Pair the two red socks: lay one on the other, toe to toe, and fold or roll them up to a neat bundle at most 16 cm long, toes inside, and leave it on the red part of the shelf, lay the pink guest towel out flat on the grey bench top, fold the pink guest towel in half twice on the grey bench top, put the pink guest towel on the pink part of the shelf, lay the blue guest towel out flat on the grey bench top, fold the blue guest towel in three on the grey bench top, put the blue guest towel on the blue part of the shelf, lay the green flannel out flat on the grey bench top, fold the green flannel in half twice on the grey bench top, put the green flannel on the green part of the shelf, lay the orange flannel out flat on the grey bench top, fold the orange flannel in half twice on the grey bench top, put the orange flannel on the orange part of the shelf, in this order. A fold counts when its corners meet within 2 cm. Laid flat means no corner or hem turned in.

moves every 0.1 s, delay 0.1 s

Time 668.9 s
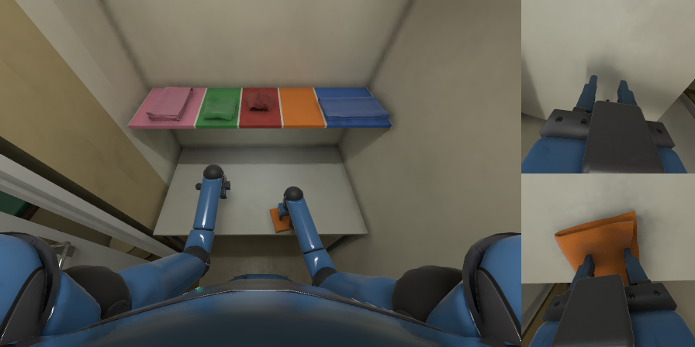C554 R532717336499600500599501511055e550656258 L452701364500599517502517401040e446652275 E500554

R504504479499510500500
R503504477499507500500
R503503478499505500500
R502503482499503500500
R501504489
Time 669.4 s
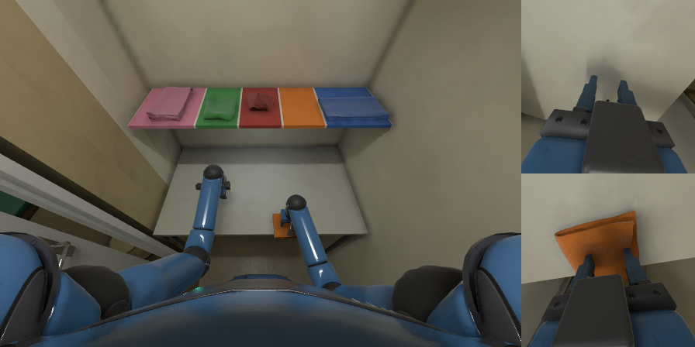C554 R533717327499600501600501498055e552656249 L452701364500599517502517402040e446652275 E500554

hold
R501503497
hold
R501502497499500500503
R501496497500498500500
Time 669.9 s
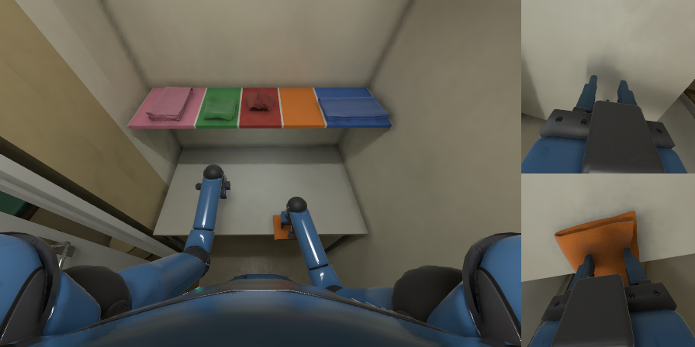C554 R533717326499600500600501498055e552656248 L452701364500599517502517401040e446652275 E500554

R501489497500495500506
R500485498501491499500
R500485498502487499503
R499488498502485499500
R499491498503484499503
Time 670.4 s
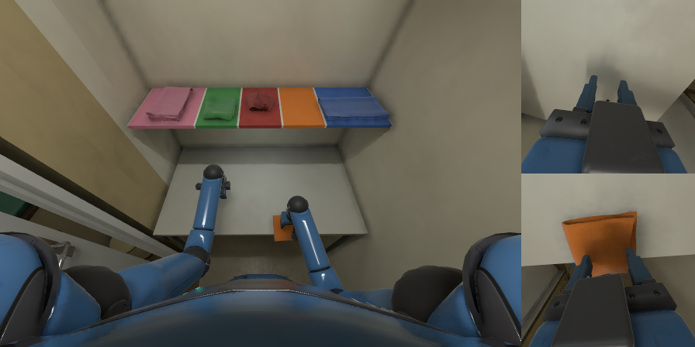C554 R533710324500600503599499517064e552656245 L452701364500599517502517401040e446652275 E500554

R500493497503483498500
R500494496503482498503
R500495496503482499500
R500495497503483499503
R499496497503483498500
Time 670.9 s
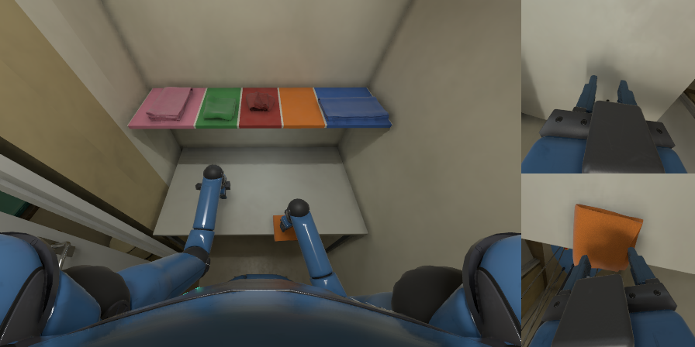C554 R533707323501600509588495548073e554656241 L452701364500599517502517401040e446652275 E500554

R499496497503483498503
R500497497502483498500
R500499497502483498500
R500500498503483498500
R500500499504483498503
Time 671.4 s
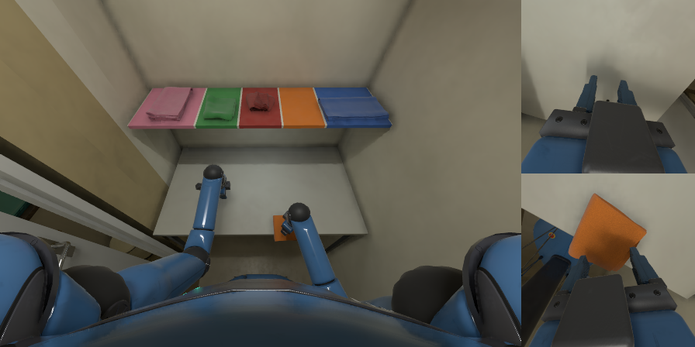C554 R533706321501599515567488573076e555656237 L452701364500599517502517401040e446652275 E500554

R500500499504483497500
R499501499503483496500
R499502500503483496500
R500503500504483496500
R500503500504484496500
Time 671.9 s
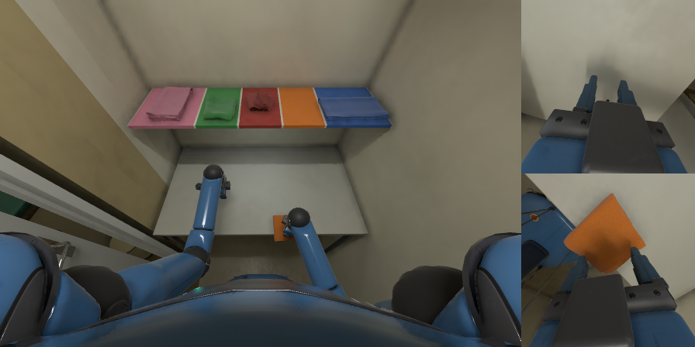C554 R533707321502598522539479590079e557655233 L452701364500599517502517401040e446652275 E500554

R500503499504484496504
R500504499504483496500
R500504499504483496500
R500504499505485496500
R500504499507487497500
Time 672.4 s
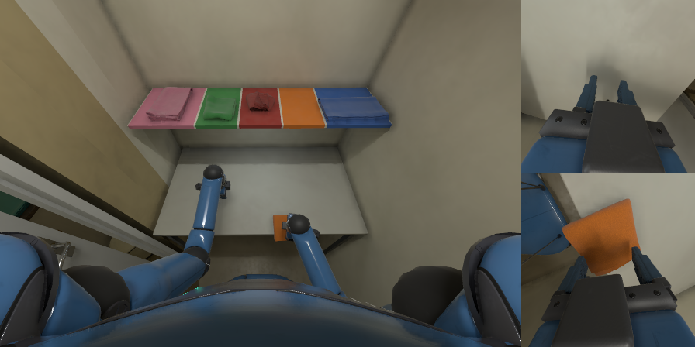C554 R533709321501595530508470595083e559654228 L452701364500599517502517401040e446652275 E500554

R500504495511493498500
R500503490516498499500
R501504485518500500500
R501505483518500501505
R500506485518500500500
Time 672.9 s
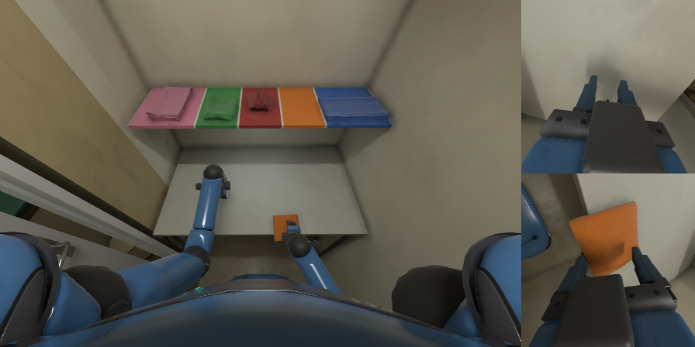C554 R533711315501583555501445583083e570648214 L452701364500599517502517402040e446652275 E500554

R500509489518500500500
R500515494518500500500
R500518499517500500497
R499513505516500501500
R499505510514500501500
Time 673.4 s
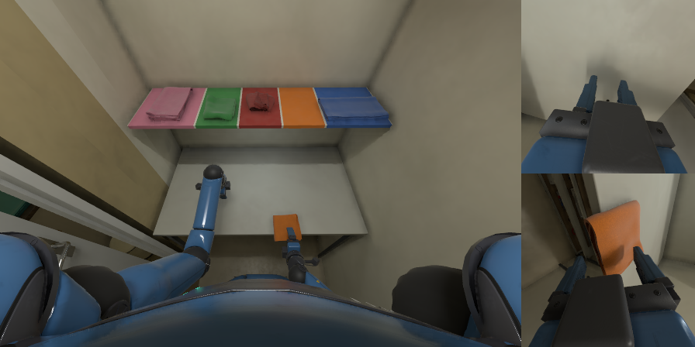C554 R533718313501561579500421561086e582646216 L452701364500599517502517401040e446652275 E500554

R500500515510500500500
R500498518507500500500
R501498512
hold
hold
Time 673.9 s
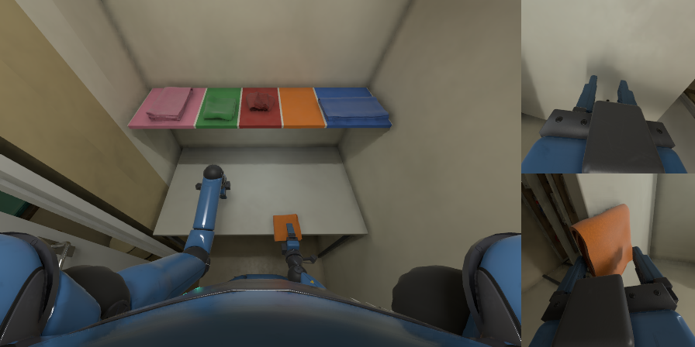C554 R533718319501552585501415552085e578647217 L452701364500599517502517401040e446652275 E500554

hold
R500501499501500500488
R499502497502500500477
R499502496
R499502496501500500470
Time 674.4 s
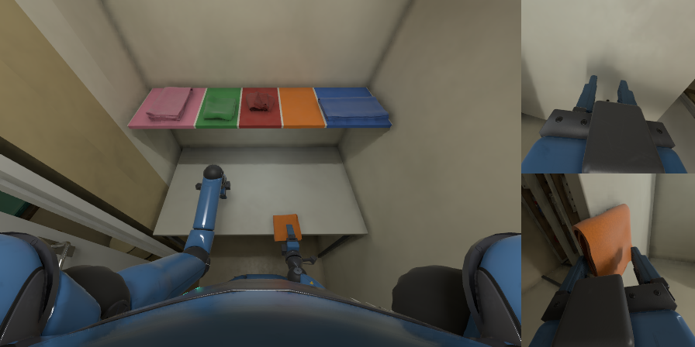C554 R533719318501551586500414551066e579647218 L452701364500599517502517401040e446652275 E500554

R500502497
R500501497501500500488
R500500497
R500499498501500500490
R500496498501500500490
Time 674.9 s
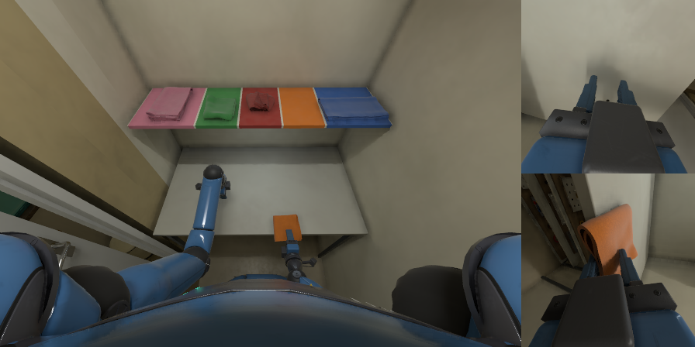C554 R533719317501549587501413549029e581647219 L452701364500599517502517402040e446652275 E500554

R500493498500500500490
R500495498500500500490
R500499498500500500490
R500501499
R499502499500500500490
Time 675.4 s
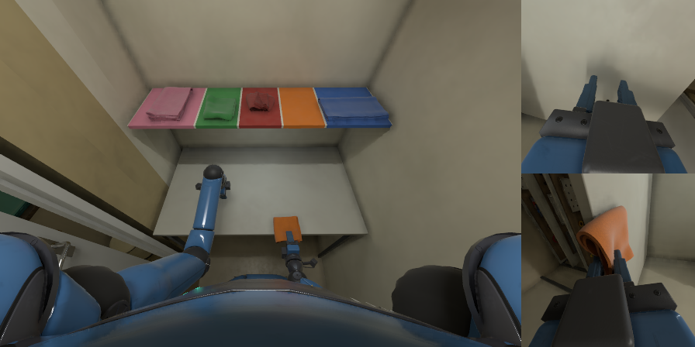C554 R533718316501549587501413549023e582647219 L452701364500599517502517401040e446652275 E500554

R499502500500500500490
R500501500500500500490
R500500500500500500490
R500500499500500500490
hold
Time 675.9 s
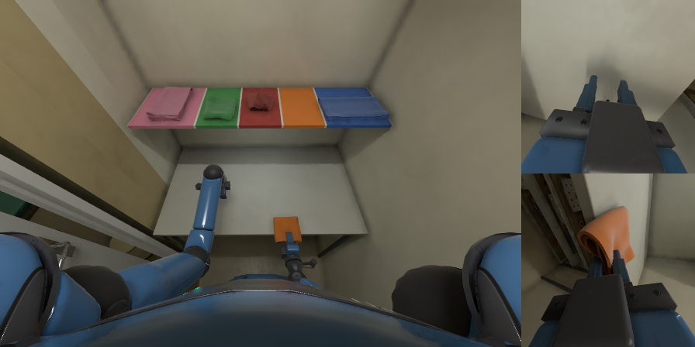C554 R532718316501549587501413549019e583647220 L452701364500599517502517402040e446652275 E500554

hold
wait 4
R500491502
R500481504501500500500
R501472508502500500500
R501467512502500500500
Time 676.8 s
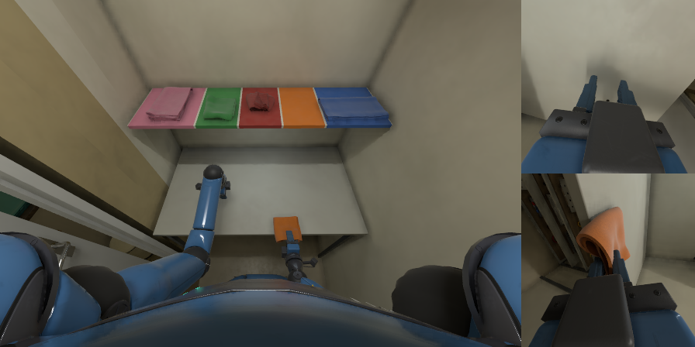C554 R532713317501548588500412548019e583646217 L452701364500599517502517401040e446652275 E500554

R501464519502500500500
R501462525
R502462527502500500500
R503462526
R504461525
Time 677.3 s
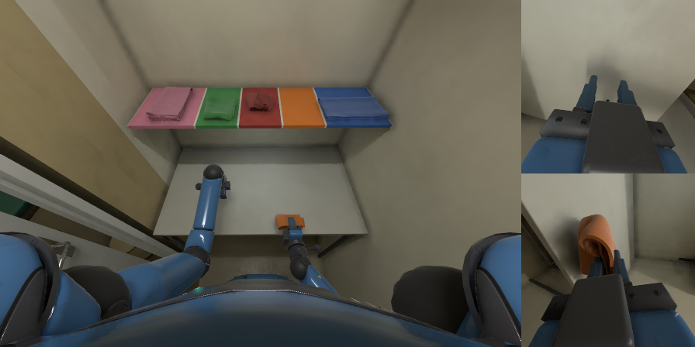C554 R534693329501546589500411546019e574646211 L452701364500599517502517402040e446652275 E500554

R505460524502500500500
R505460523
R504460522
R504460521501501500500
R505460521502501500500
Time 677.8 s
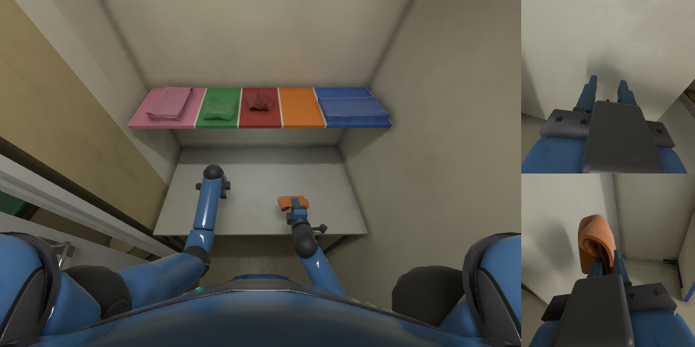C554 R536671341501544590501410544019e564650216 L452701364500599517502517402040e446652275 E500554

R505460520502500500500
R504460519502500500500
R504458517502500500500
R504457516502500500500
R504457515502500500500
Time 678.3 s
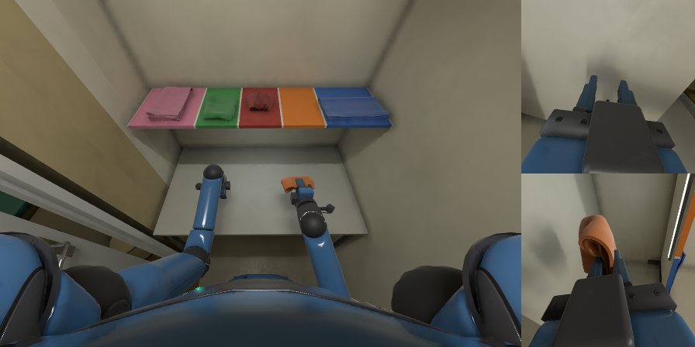C554 R538649352501541591501409541019e557654228 L452701364500599517502517402040e446652275 E500554

R504456514502500500500
R504455513502500500500
R504455513502500500500
R505456514502501500500
R505457515502501500500
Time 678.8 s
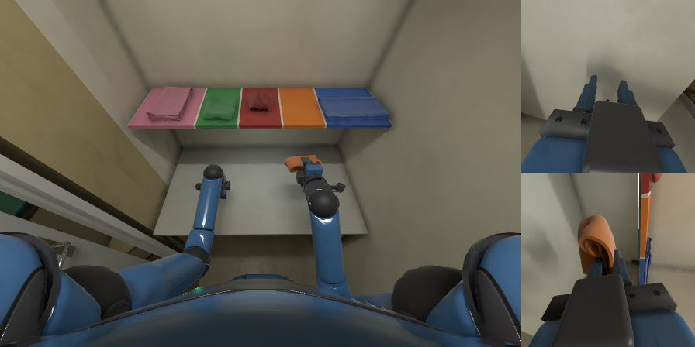C554 R541625359501538592501408538019e551656250 L452701364500599517502517402040e446652275 E500554

R505458517502500500500
R504459519503500500500
R504459520
R504461521502500500500
R504464520502500500500
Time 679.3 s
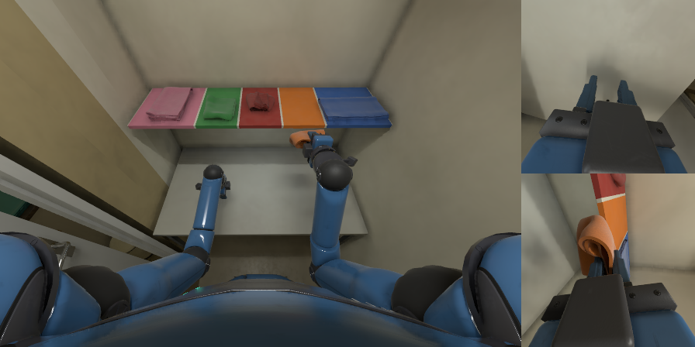C554 R543602369501534594501406534019e548651278 L452701364500599517502517402040e446652275 E500554

R504467519503500500500
R503473516
R502481512
R501489506501500500500
hold
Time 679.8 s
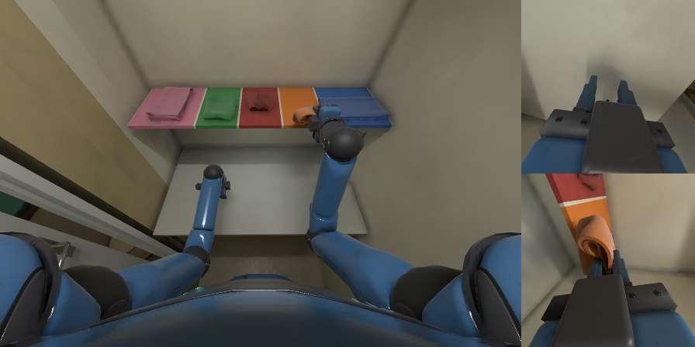C554 R545588378501531595501405531019e547643293 L452701364500599517502517401040e446652275 E500554

hold
hold
R500500500
hold
hold
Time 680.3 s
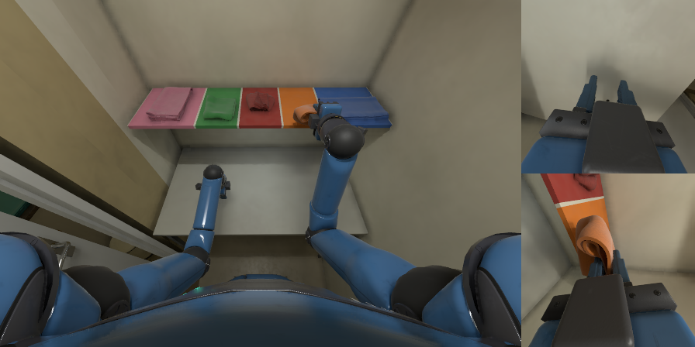C554 R545588378501531595500405531019e547644293 L452701364500599517502517401040e446652275 E500554

R500499505
R500499511
R500498518
R500498523501500500500
R499498526
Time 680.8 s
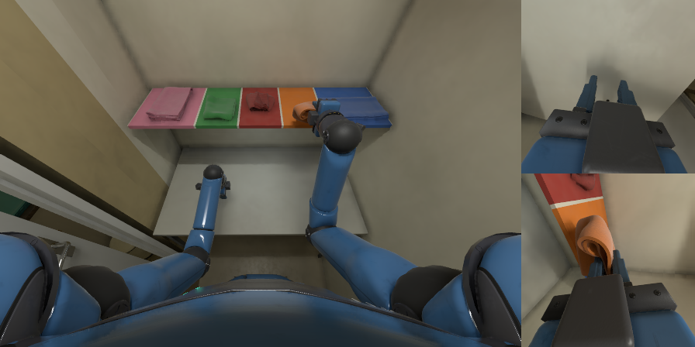C554 R545587385501531595500405531019e547641296 L452701364500599517502517402040e446652275 E500554

R498499527501500500500
R499498528
R500499528501500500500
R501500528
R501501528
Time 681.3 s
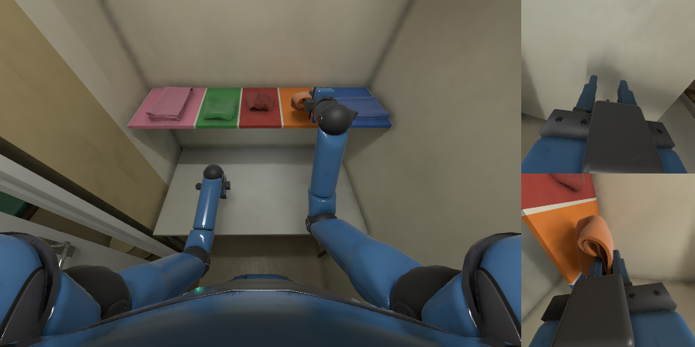C554 R545587400501530595500405530019e547637303 L452701364500599517502517402040e446652275 E500554

R500500528
R499500528
R499500529
R500500529
R500501529500500500500
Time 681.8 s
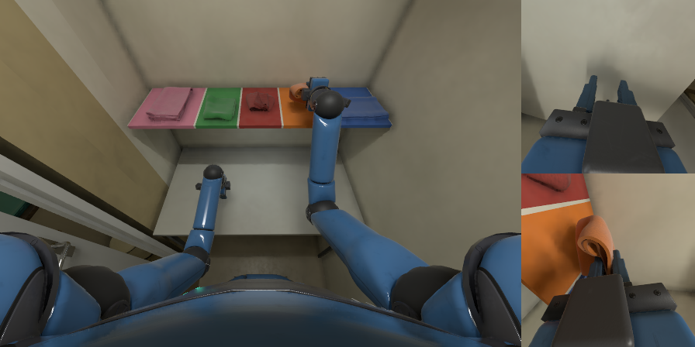C554 R545587416501530595500405530019e548631310 L452701364500599517502517402040e446652275 E500554

R500501529
R500501529499500500500
R500502529
R500504527
R501508524499500500500
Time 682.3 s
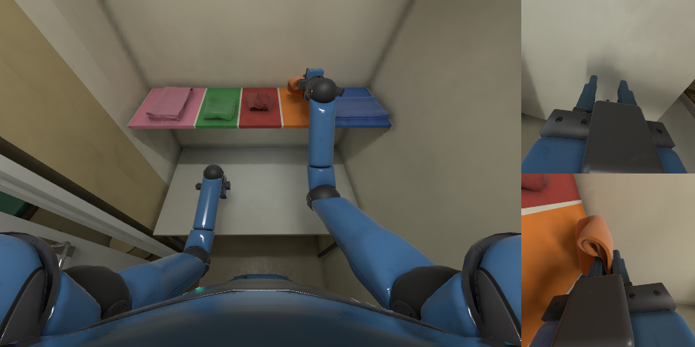C554 R545589433501531595500405531019e548622317 L452701364500599517502517402040e446652275 E500554

R501512511498500500500
R500515497497500500500
R499517483496500500500
R499514475495500500500
R500514472494500500500
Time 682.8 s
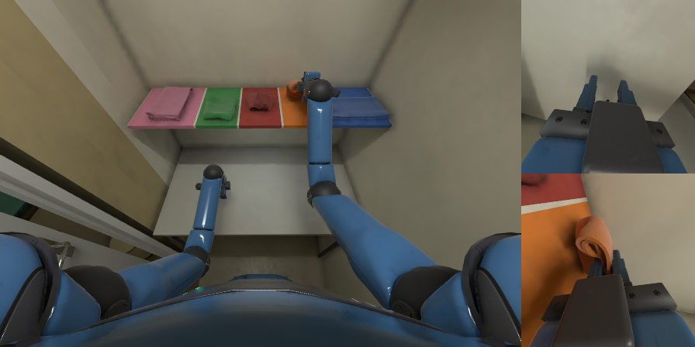C554 R545597433501536593500407536019e548625315 L452701364500599517502517401040e446652274 E500554

R500515474494500500500
R500517476494500500500
R500517476493500500500
R500516477493500500500
R500514479495500500500
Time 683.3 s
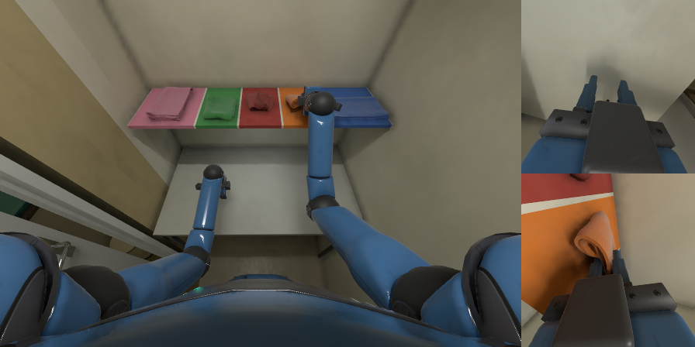C554 R544605419501547588500412547019e548632308 L452701364500599517502517401040e446652275 E500554

R500512483496500500500
R500509487497500500500
R500504493
hold
hold
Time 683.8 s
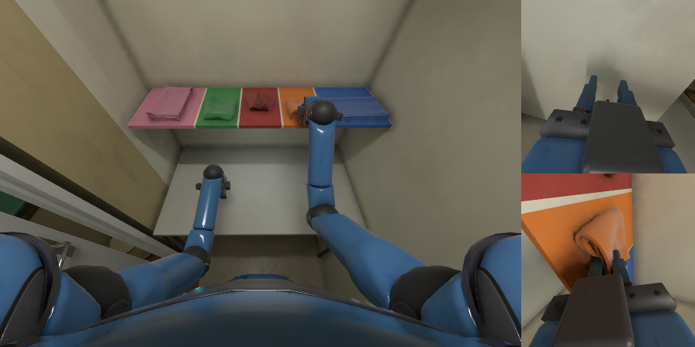C554 R544610412501551586500414551019e548635305 L452701364500599517502517402040e446652275 E500554

R500500500
hold
R500499500499500500514
R500497501
R500496502499500500520
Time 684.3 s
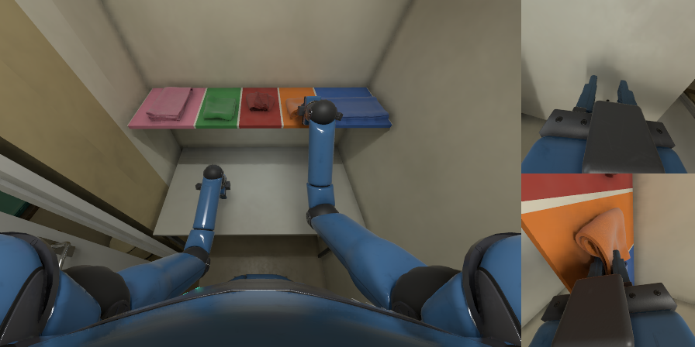C554 R544610413501552585500415552019e548635305 L452701364500599517502517402040e446652275 E500554

R500495503498500501500
R501494503497500501529
R501493504496500500500
R500495502494500500505
R500497498494500500500
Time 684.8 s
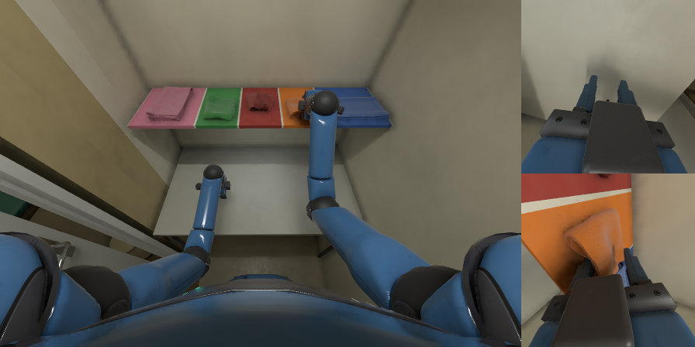C554 R545607414501558581501419558057e548630311 L452701364500599517502517401040e446652275 E500554

R500499494493500500500
R500501491490500500500
R500501488488500500500
R500502483489500500500
R500499481492500500500
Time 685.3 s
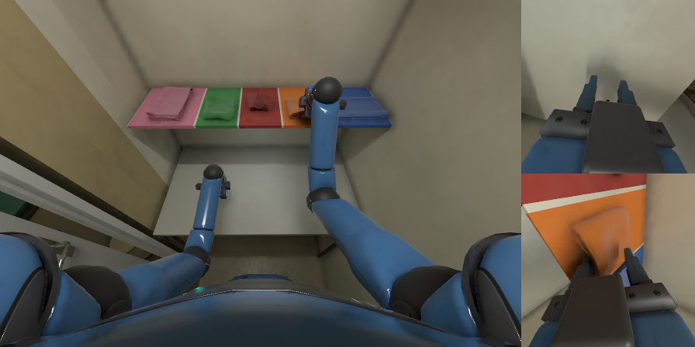C554 R545607409501572570501430572057e548625315 L452701364500599517502517401040e446652275 E500554

R500494481499500500500
R500488483504500500500
R500485486506500500500
R500483488508500500500
R500482489508500500500
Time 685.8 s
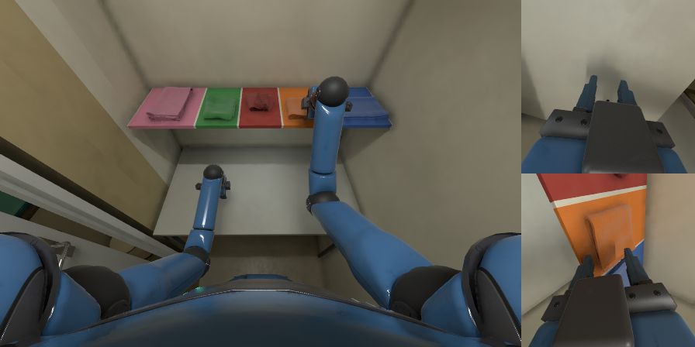C554 R545601400501567574501426567057e547628312 L452701364500599517502517401040e446652275 E500554

R499483490508500500500
R499488490508500500500
R499494487507500500500
R498498485506500500500
R497501483505500500500
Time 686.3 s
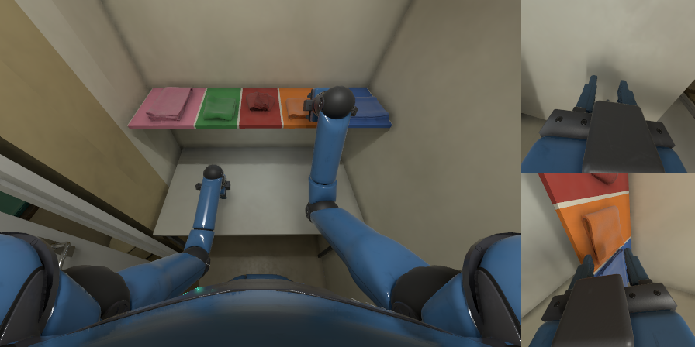C554 R544596393501556583501417556057e547633307 L452701364500599517502517401040e446652275 E500554

R496503482505500500500
R496505482505500500500
R495506482504500500500
R495506484503500500500
R496506487503500500500
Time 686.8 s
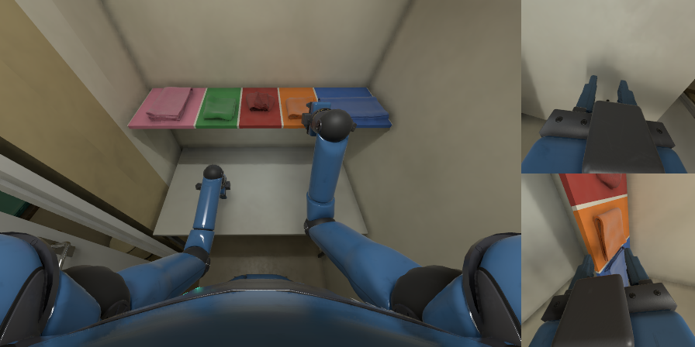C554 R541598384501549587501413549057e546641297 L452701364500599517502517401040e446652275 E500554

R498505491
R499503496501500500500
hold
hold
hold
hold
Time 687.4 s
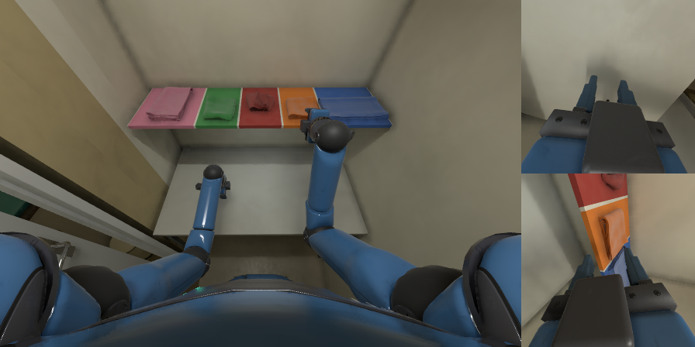C554 R541600382501547588501412547057e546643293 L452701364500599517502517401040e446652275 E500554

R502504495499500500503
R504509491498500500508
R506514487497500500500
R507518484497500500513
R507522482496500500500
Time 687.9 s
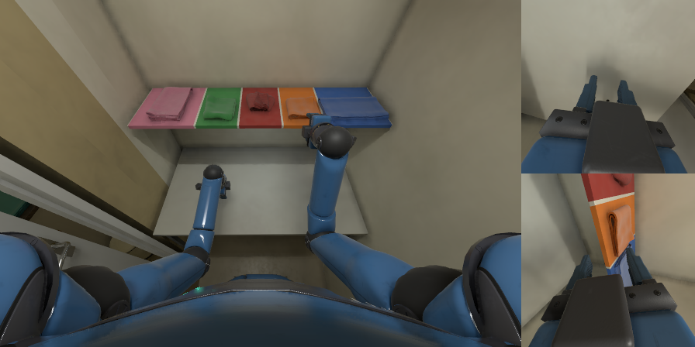C554 R543606376501550586501414550070e547646287 L452701364500599517502517401040e446652275 E500554

R507525482495500500503
R507527484494500500500
R507528486494500500503
R507528487493500500500
R506528488493500500500
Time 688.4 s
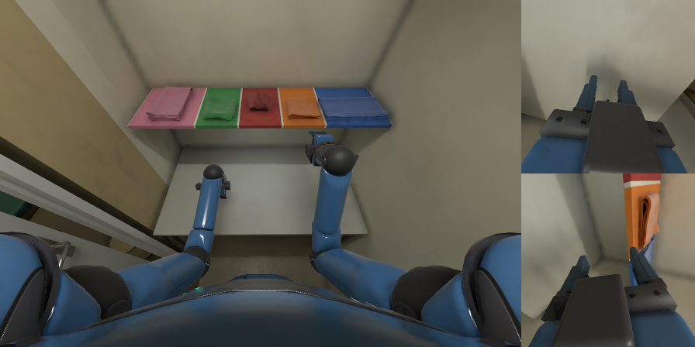C554 R547621368500559580501420559076e550652276 L452701364500599517502517401040e446652275 E500554

R505527490494500500500
R505525491494500499504
R504521493495500499500
R503516496497500500500
R501508498
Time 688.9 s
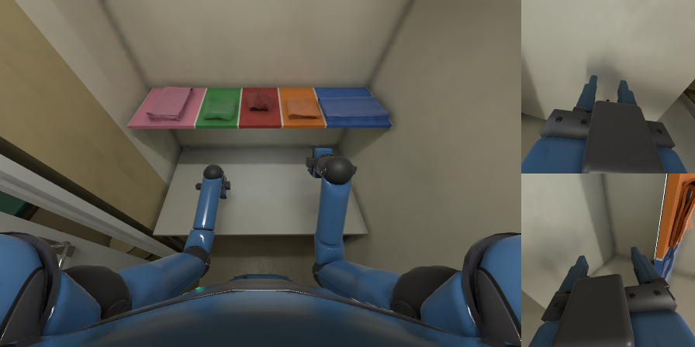C554 R549633364501567575500425567080e551654267 L452701364500599517502517401040e446652275 E500554

hold
hold
hold
R501495501500502503496
R502491503500504506490
R503486505500506509500
